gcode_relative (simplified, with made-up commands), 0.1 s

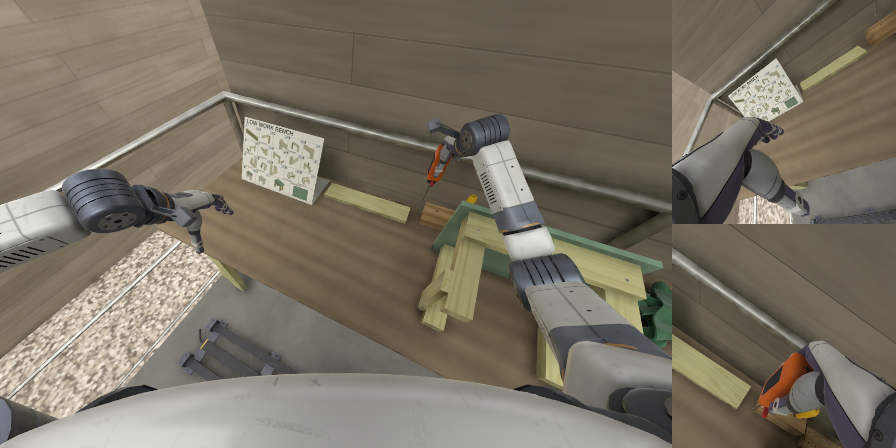R 711 -322 338, 13 11 -98, 94 -34 9, 38, tips 11 16 128, 20 69 129, -4 68 136, -10 43 56, -22 42 51. L 450 291 354, 0 0 -100, -97 25 0, 96, tips 15 12 123, 21 -106 124, 4 -107 125, -13 -107 121, -28 -104 102. Base. Head 0 52. Camera 126 0 786, 62 0 -79, 0 -100 0

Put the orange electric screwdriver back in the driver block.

T1 G91 G1 X7.4 Y-17.8 Z-12.1 A0.0 B0.1 C-5.7 S22.7
T2 G91 G1 X0.0 Y0.0 Z0.0 A0.0 B0.0 C0.0 S95.4
